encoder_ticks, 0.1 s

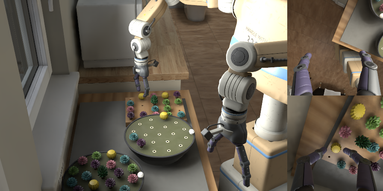R joints 82 74 -121 90 -50 -3 15, 279 -533 78, 1 0 -100, 0 100 0, 43, tips 0 -30 146, 0 30 146. L joints 117 24 -120 95 -69 23 -111, 419 232 299, 0 0 -100, 0 -100 0, 126, tips 0 75 146, 0 -74 147. Torso joints 630. Base. Camera 956 805 982, -39 -76 -53, -88 47 -2
2976,2890,667,3071,1482,2017,2224,43,0,-30,146,0,30,146,3380,2323,677,3133,1263,2304,782,126,0,75,146,0,-74,147,630,0,0,2048

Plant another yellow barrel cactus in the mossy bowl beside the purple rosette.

2976,2889,668,3073,1481,2016,2226,43,0,-31,146,0,30,146,3380,2323,677,3132,1263,2304,782,126,0,75,146,0,-74,147,630,0,0,2048
